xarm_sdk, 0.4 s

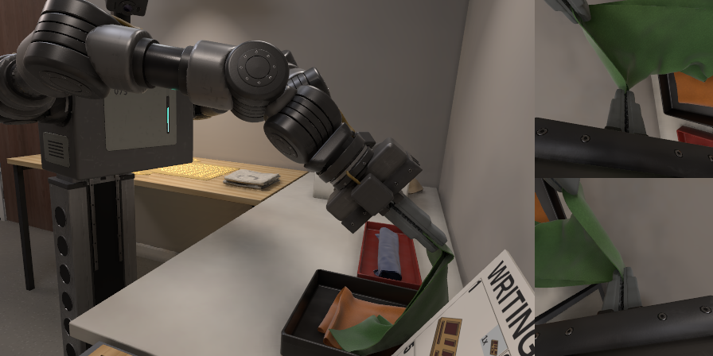R 857 -131 1007, 74 30 -60, 59 13 80, 3. L 806 -21 986, 80 -6 -60, -56 30 -77, 2. Base. Camera 916 -581 1161, -54 81 -22, 82 57 5
right.set_servo_cartesian([857.0, -131.2, 1007.4, 127.0, -4.6, 108.5])
right.set_gripper_position(20)
left.set_servo_cartesian([806.5, -21.2, 986.3, -127.8, 11.9, -103.3])
left.set_gripper_position(15)
base.move(0.0, 0.0, 0.0)

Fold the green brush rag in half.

right.set_servo_cartesian([834.2, -120.9, 1028.5, 129.6, -4.9, 108.3])
right.set_gripper_position(0)
left.set_servo_cartesian([787.0, -7.5, 1016.8, -129.7, 11.2, -103.7])
left.set_gripper_position(1)
